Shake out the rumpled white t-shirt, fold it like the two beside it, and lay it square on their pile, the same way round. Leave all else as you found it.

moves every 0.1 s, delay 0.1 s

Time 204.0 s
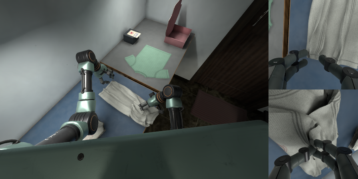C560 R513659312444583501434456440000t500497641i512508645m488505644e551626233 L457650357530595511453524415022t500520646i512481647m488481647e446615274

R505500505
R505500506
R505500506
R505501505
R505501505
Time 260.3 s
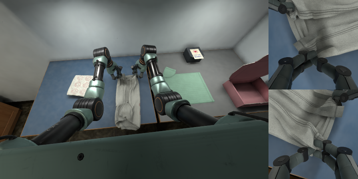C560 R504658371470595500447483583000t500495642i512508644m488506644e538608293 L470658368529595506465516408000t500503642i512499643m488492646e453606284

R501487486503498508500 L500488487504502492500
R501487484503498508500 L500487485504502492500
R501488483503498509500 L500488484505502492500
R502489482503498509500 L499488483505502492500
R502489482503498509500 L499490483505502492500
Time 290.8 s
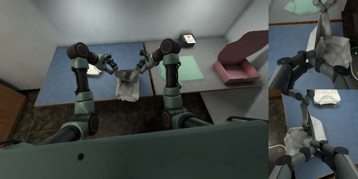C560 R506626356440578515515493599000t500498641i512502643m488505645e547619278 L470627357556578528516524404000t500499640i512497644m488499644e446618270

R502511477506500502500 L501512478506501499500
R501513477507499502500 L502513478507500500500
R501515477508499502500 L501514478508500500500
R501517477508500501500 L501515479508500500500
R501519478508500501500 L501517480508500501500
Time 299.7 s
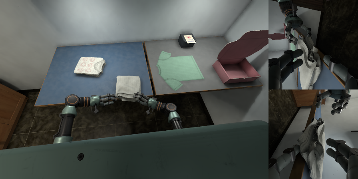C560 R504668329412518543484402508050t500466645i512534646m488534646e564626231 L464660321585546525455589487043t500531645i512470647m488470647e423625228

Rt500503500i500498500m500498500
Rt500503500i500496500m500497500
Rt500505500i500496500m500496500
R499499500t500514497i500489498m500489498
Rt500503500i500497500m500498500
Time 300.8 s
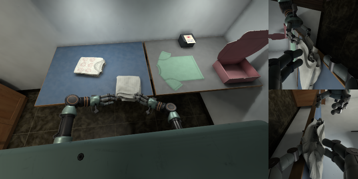C560 R504668329412518543484402508034t500475644i512525646m488527646e563626231 L464660321585546525455589487043t500531645i512470647m488470647e423625228

Rt500519494i500486496m500485496
Rt500519493i500484496m500484496
Rt500517494i500485496m500485496
Rt500508498i500491498m500491498
R500500499t500506499i500493499m500493499
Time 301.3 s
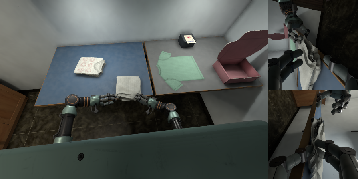C560 R504668329412518543484402508002t500492640i512511643m488512643e563626232 L464660321585546525455589487043t500531645i512470647m488470647e423625228

Rt500504499i500495499m500495499
Rt500511495i500489496m500490496
Rt500511495i500489496m500490496
Rt500515493i500486495m500487495
R499499500t500516492i500486494m500486494
Ri500485494
Rt500516491i500484493m500485494
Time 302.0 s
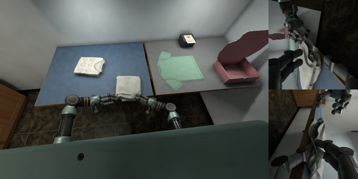C560 R503668330412518543484402508001t500493641i512510645m488512644e563626232 L464660321585546525455589487043t500531645i512470647m488470647e423625228

R501500499
Rt500517491
hold
R500499499
Rm500484493
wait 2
R501499497 L500501499501500499500t500508500i500492500m500492500
R502499496 L500503499501499497500t500510500i500490500m500490500
R504499494 L500504498501499495500t500509500m500491500
R504499494 L501505498502499494500
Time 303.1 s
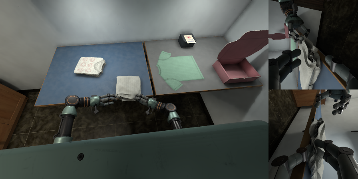C560 R504668329412518543484402508001t500493642i512510645m488511645e563626231 L464661321586545525457589487055t500537645i512465647m488465647e423625228

R504499493 L501505498503498494500
R505498493 L501506498502498493500
R505498492 L500506498502498493500
R505499491 L501506498503498493500
R505499492 L501506498503498493500
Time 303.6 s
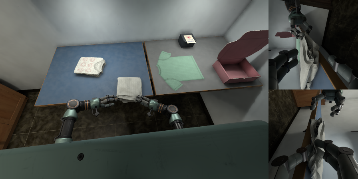C560 R506668326412518543484402508001t500493642i512510645m488511645e565625228 L465664321590534529468594490064t500541645i512460647m488460647e423625227

R505499492 L501506498502498493500
R504499493 L500505499502499494500
R504499493 L500505499502499494500
R504499494 L500504499502499495500
R503499495 L501503498502499496500
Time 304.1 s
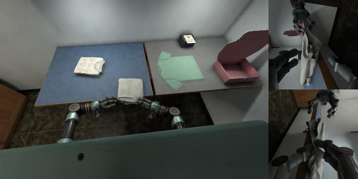C560 R508668322412518543484402508001t500493642i512510645m488511645e568624225 L465667320592522533480598493064t500541645i512460647m488460647e424625228

L501502498501499497500
hold
R500499499
hold
hold
L503499501
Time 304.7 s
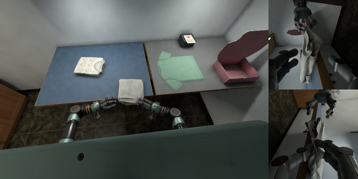C560 R509668321412518543484402508001t500493642i512510645m488511645e568624224 L465668320592517534484599494064t500541645i512460647m488460647e424625229

L507499502
L510499504
L511499505
L512499506
L512499506
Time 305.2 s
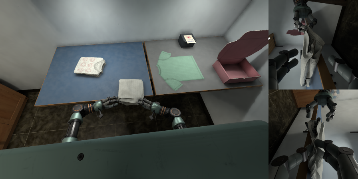C560 R509668321412518543484402508001t500493642i512510645m488511645e568624224 L470668322592517534484599494064t500541645i512460647m488460647e428626231

L513499506
L512499505
L510500504
L508499503
hold
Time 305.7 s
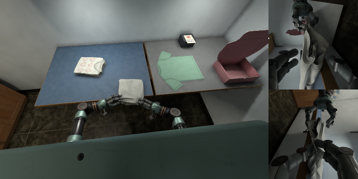C560 R509668321412518543484402508001t500493642i512510645m488511645e568624224 L475668325592517534484599494064t500541645i512460647m488460647e432627233

L502499500
hold
Lt500497500i500502500m500502500
Lt500491499i500507499m500507499
Lt500496500i500503500m500503500
Lt500501500i500499500m500500501
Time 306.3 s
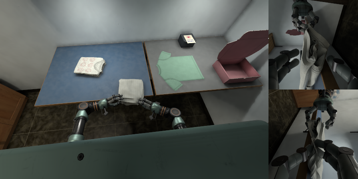C560 R509668321412518543484402508001t500493642i512510645m488511645e568624224 L476668326592517534484599494054t500535645i512465646m488464646e432627233

Lt500499500i500501500m500501500
L499499499t500499500m500502500
Lt500496500i500505500m500505500
Lt500494499i500505499m500505499
L500498500t500498500i500503500m500503500
Lt500493499i500506499m500506499
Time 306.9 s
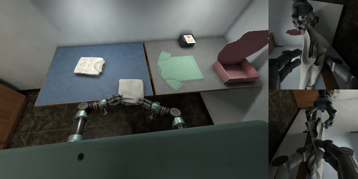C560 R509668321412518543484402508001t500493642i512510645m488511645e568624224 L475668325592517534484599494047t500532645i512468646m488468646e432627233

Lt500486497i500511498m500511498
Lt500498500i500501500m500501500
Lt500494500i500506500m500506500
Lt500498500i500503500m500503500
Lt500492498i500507499m500508499
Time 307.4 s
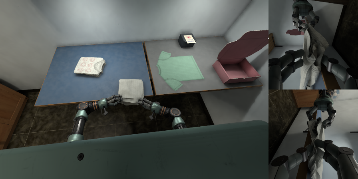C560 R509668321412518543484402508001t500493642i512510645m488511645e568624224 L475668326592517534484599494031t500523644i512476646m488475646e432627233

Lt500491498i500508499m500508499
Lt500487496i500511497m500511497
Li500510498m500509498
L500498499t500489496i500510497m500511497
Lt500494499i500506499m500506499
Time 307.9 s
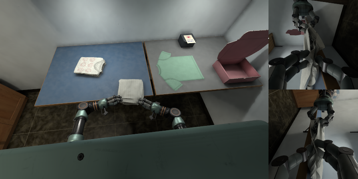C560 R509668321412518543484402508001t500493642i512510645m488511645e568624224 L475668326592517534484599494006t500511641i512488643m488487643e432627233

Lt500489496i500509497m500509497
Lt500490497i500508498m500509498
L499499499t500485493i500513495m500513495
Lt500483492i500514495m500515495
Lt500483491i500515494m500515494
Lt500482491
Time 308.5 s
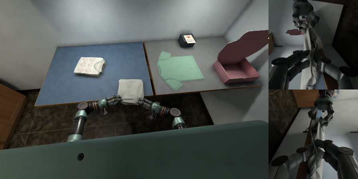C560 R509668321412518543484402508001t500493642i512510645m488511645e568624224 L475668326592517534484599494003t500509643i512489645m488489645e432627233

Li500516493m500516493
hold
hold
Lt500481490
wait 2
R500495499496500500500 L500495499496501501500
R500490500493500500500 L500491499493501501500i500517493
R500487500491500500500 L500489500491501500500
R500487500490499499500 L500489500490501500500
R500487501489499499500 L499488501489501500500
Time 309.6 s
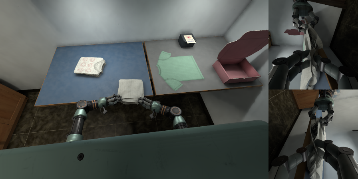C560 R509664321412522541484403517001t500493642i512510645m488511645e569623223 L475665326593521531484597484003t500509643i512489645m488489645e432627233

R500486502489500499500 L499488501489501501500m500517493
R500485502488500500500 L499487501488502501500
R500485501488500500500 L500486501488502500500
R499484502488499499500 L500486501487501500500t500480489
R499484502487499499500 L500486501487501500500
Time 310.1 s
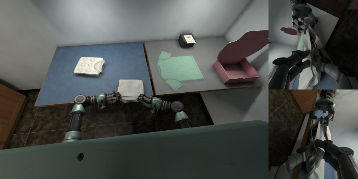C560 R509657322412531535482409537001t500492642i512510645m488511645e571624225 L475659326593527524482592465003t500510643i512490645m488490645e431627236

R499483503486500499500 L499485502486502501500
R499483503486500500500 L499485503486502501500
R499483503486499500500 L499485503486502500500
R499482503486499499500 L499484502486502500500
R499482504486500499500 L499483503486501500500
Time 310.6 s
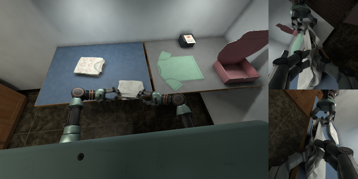C560 R508650324412539526481420556001t500493642i512510645m488511644e572625230 L474652328593532515480581445003t500510643i512490645m488490645e430626241

R498482504487502500500 L499483503487500500500
R498481505487502500500 L499483504487500500500
R498480506487502500500 L498482504487500500500
R498479507487502500500t500517491i500485493 L498481505486500500500
R498480507487503500500 L498482505486499500500
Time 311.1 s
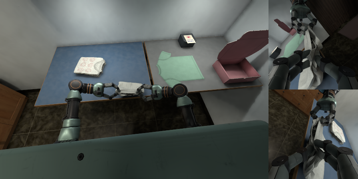C560 R507641326413545518482436574000t500493642i512509645m488511644e571626238 L474644330593535506480566428002t500509643i512490645m488490645e429625247

R498480507487503500500 L498481506486499499500
R497480507487503501500 L497481506487499499500
R497480508487503501500i500485493 L497482507487500500500
R497480508486503500500 L497482508486499500500i500516493
R497481507486503500500 L497483508486499500500
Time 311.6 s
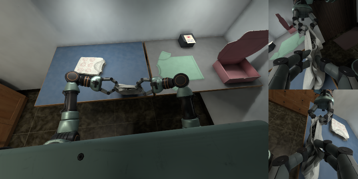C560 R506630331413549511487457589000t500493642i512509645m488511644e568626251 L472634333594535497481544412002t500509643i512490645m488490645e427622257

R497482506487503501500 L497484507487499500500
R497483505488504502500 L497483507490499500500
R497483504489504503500t500517490 L496483507492498500500
R496483503490505503500 L496483507493497500500
R496484504490505503500 L495484507493497500500
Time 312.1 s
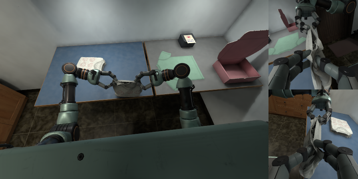C560 R504622334413548505494478597000t500493642i512508644m488511644e566626259 L470626337594534493484526405002t500509643i512490645m488490645e426619264

R495485504490505503500 L495484508494498501500
R495485504490506503500 L495485509494498501500
R495486503490506503500 L496486509494497500500
R495487502491505503500 L497488508494497500500
R497491500494503502500 L498491505
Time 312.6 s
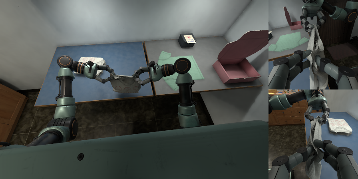C560 R501614336411545506504496600000t500493642i512508644m488511644e564625263 L468619342594534494488515402002t500509643i512491645m488490645e424616269

L499496501498500500500
R501499499
hold
hold
hold
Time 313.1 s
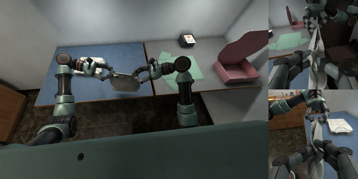C560 R501613336410544506506499600000t500493642i512508644m488511644e564625264 L468617343594534493489512401002t500509643i512491645m488490645e424616270

hold
hold
hold
hold
hold
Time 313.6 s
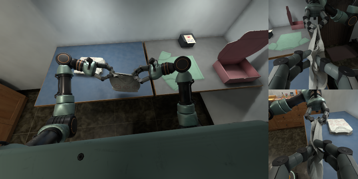C560 R501613336410544506506499600000t500493642i512508644m488511644e564625264 L468617343594534493489512401002t500509643i512491645m488490645e424616270

hold
hold
hold
hold
hold
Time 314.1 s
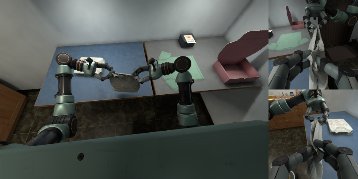C560 R501613336410544506506499600000t500493642i512508644m488511644e564625264 L468617343594534493489512401002t500509643i512491645m488490645e424616270

R498495500496502501500 L499495503498499501500
R496492501492504502500 L499491507496498501500
R495491501492505503500 L499490510499498503500
R495492501495504503500 L499491509503499505500
R495492500497503504500 L499491508507499507500
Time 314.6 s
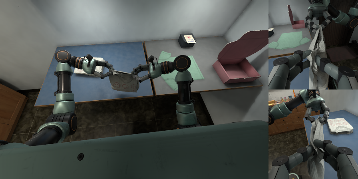C560 R499611337409542507511508599000t500493642i512508644m488511644e562625264 L467615347593536495490510401002t500509643i512491645m488490645e424613274

R495491500498503504500 L499491508509500508500
R495492500498503503500 L500492508509500509500
R495493500497503503500 L500492508509500509500
R495494500497503503500t500517491 L500493508509500508500
R494494500498503504500 L500493508509500508500
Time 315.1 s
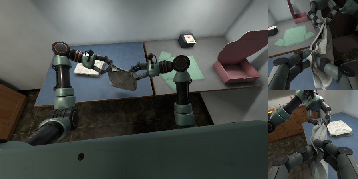C560 R496607338408537509516514598000t500493642i512508644m488511644e559625264 L467611351587550501488523403002t500509643i512491645m488490645e426611278

R494495499498503503500 L500493508509500508500
R495495499498503503500i500485493m500484493 L500494507509500507500
R495495499498502503500 L500494507509500507500
R495496499498502503500 L501495507508500507500
R495497499498503503500 L501495508508500507500
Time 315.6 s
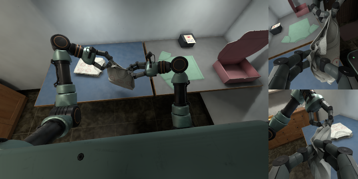C560 R493605338406532512519519596000t500494642i512508645m488511645e555625262 L466609356579560510484536408001t500509643i512491645m488490645e429610280

R495497499499503503500t500517490 L501496507507500507500
R495496499499502502500 L501496507507500507500
R496497499498502502500 L501496506507500506500
R496498499498502502500 L501497506507500506500
R496499498498502502500 L502498506507500506500i500516493
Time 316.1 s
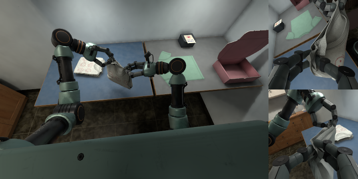C560 R491603338406529516522522595000t500494642i512508645m488511645e552626260 L467608360573567517479545413001t500509643i512491645m488490645e432609282

R496498498499502502500 L502498506506500506500
R496498498499502502500 L501498505506500505500m500517492
Lt500480489
hold
L500499500
